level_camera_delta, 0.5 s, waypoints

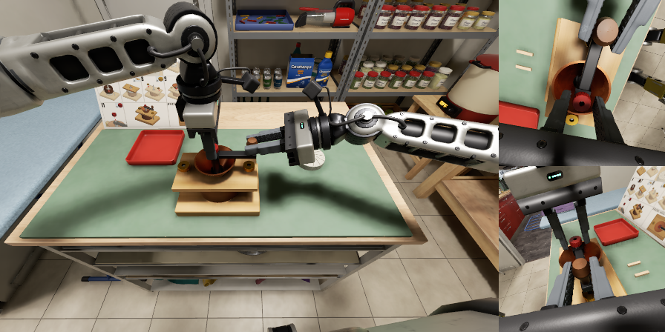R 6 283 305, -94 32 10, 10 0 99, 23. L -80 290 305, 0 100 0, 3 0 -100, 32. Base. Head -8 49. Camera 471, 0 76 65, 100 0 0

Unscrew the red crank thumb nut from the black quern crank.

R500500500500500500490 L500499500499637500500 E500500
